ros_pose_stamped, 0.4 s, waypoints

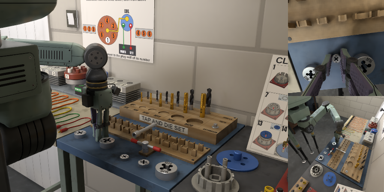R 551 126 20, 0 0 -100, -12 -99 0, 18. Base. Camera -40 -521 416, 75 59 -30, 62 -78 1
pose: {position: {x: 0.5513, y: 0.1265, z: 0.0198}, orientation: {x: 0.998, y: -0.060, z: 0.000, w: 0.000}}
gripper: {position: 0.0181}
base: {forward: 0.0000, left: 0.0000, turn_left: 0.000}

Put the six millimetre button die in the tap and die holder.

pose: {position: {x: 0.5582, y: 0.1287, z: 0.0667}, orientation: {x: 0.999, y: -0.054, z: 0.001, w: 0.000}}
gripper: {position: 0.0091}
